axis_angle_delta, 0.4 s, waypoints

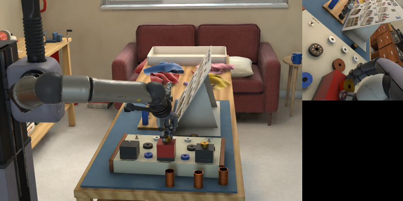R 517 -166 124, 0 -1 -100, 36 93 -1, 18, tips 13 25 104, 19 55 105, 4 56 105, -9 34 53. Base. Camera 663 -1568 718, -13 94 -31, 99 13 -3

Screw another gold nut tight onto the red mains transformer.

position: 0.1 0.1 0.0; rotation: 0.01 -0.02 -1.00 46.2; gripper: 0.2; thumb: 0.1 2.3 -0.9; index: -0.1 -1.4 -0.5; middle: 0.1 -1.2 -0.4; ring: 0.0 0.0 -0.3
base: 0.0 0.0 0.0
